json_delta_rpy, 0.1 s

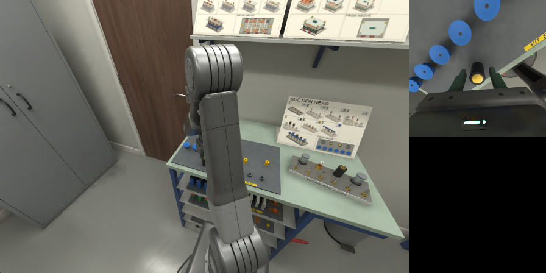R 431 226 927, 0 0 -100, -57 -82 0, 54. Base. Camera -89 32 1533, 73 28 -63, 36 -93 0

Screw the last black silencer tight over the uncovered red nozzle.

{"arm": {"grip": 0.21}}
